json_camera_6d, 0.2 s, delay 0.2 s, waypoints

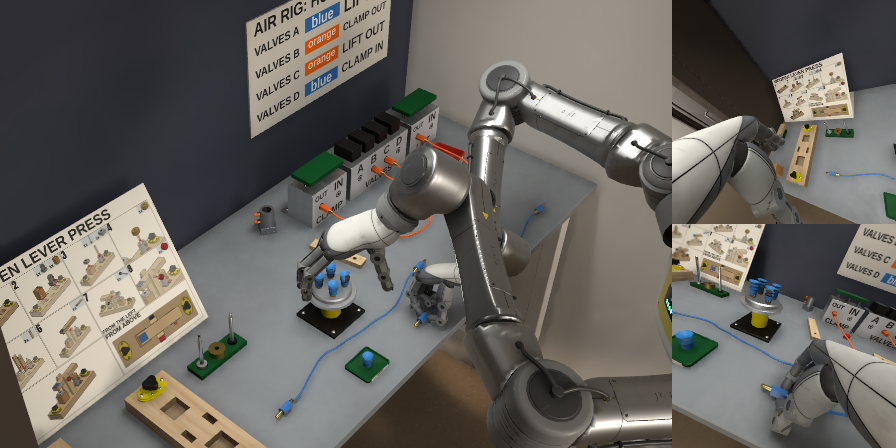R 179 188 1765, -21 87 44, -76 -43 49, 3, tips 17 37 123, 19 64 124, 7 47 80, -11 43 71. L 17 87 1333, -2 77 64, 100 -2 6, 104, tips 9 10 133, 25 -112 135, 6 -113 135, -11 -113 131. Base. Camera 1276, 3 -77 -64
{"right": {"position": [0.179, 0.188, 1.765], "rotation": [-0.613, 0.229, -0.756, -0.760, -0.431, 0.486], "gripper": 0.003, "thumb": [0.017, 0.037, 0.123], "index": [0.019, 0.064, 0.124], "middle": [0.007, 0.047, 0.080], "ring": [-0.011, 0.043, 0.071]}, "left": {"position": [0.017, 0.087, 1.333], "rotation": [-0.062, -0.640, 0.766, 0.998, -0.022, 0.063], "gripper": 0.104, "thumb": [0.009, 0.010, 0.133], "index": [0.025, -0.112, 0.135], "middle": [0.006, -0.113, 0.135], "ring": [-0.011, -0.113, 0.131]}, "base": [0.000, 0.000, 0.000]}

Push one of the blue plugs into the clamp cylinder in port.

{"right": {"position": [0.179, 0.187, 1.763], "rotation": [-0.613, 0.229, -0.756, -0.760, -0.431, 0.486], "gripper": 0.000, "thumb": [0.021, 0.061, 0.112], "index": [0.024, 0.042, 0.110], "middle": [0.007, 0.047, 0.077], "ring": [-0.011, 0.043, 0.068]}, "left": {"position": [0.017, 0.088, 1.333], "rotation": [-0.062, -0.641, 0.765, 0.998, -0.021, 0.064], "gripper": 0.104, "thumb": [0.009, 0.010, 0.133], "index": [0.025, -0.112, 0.135], "middle": [0.006, -0.113, 0.135], "ring": [-0.011, -0.113, 0.131]}, "base": [0.000, 0.000, 0.000]}
